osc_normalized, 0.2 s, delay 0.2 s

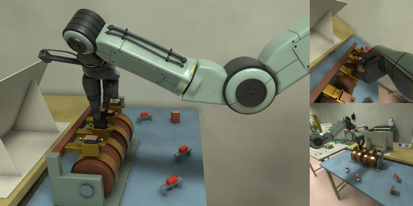R 741 -132 1023, 3 0 -100, -1 -100 0, 15, tips 19 39 149, 31 73 150, 8 73 149, -13 51 67. Base. Camera 528 546 1332, 8 -92 -38, -100 -8 -1

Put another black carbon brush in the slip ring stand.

[0.000, 0.000, -0.012, 0.000, 0.000, 0.000, 1.00, 0.000, 0.000, 0.000, 0.000, 0.000, 0.000, 0.000, 0.000, 0.000, 0.000, 0.000, 0.000, 0.000, 0.000, 0.000]
